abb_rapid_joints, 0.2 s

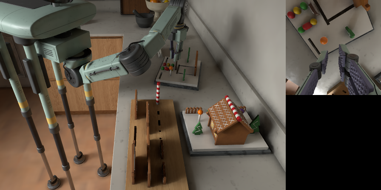R joints 8 115 -70 93 -64 106 17, 559 334 162, 1 1 -100, 97 -23 1, 21. Torso joints 618. Base. Camera 977 -648 682, -43 69 -59, 85 53 0
MoveAbsJ [7.5,114.6,-69.9,93.1,-63.6,106.4,17.2], vmax, fine, tool0;
g_MoveTo 20.9;
Set_torso [618.4];
Set_base [0.0,0.0,0.0];

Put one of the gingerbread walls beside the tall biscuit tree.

MoveAbsJ [17.3,115.7,-67.8,97.3,-60.5,106.3,27.8], vmax, fine, tool0;
Set_base [0.1,0.2,0.0];
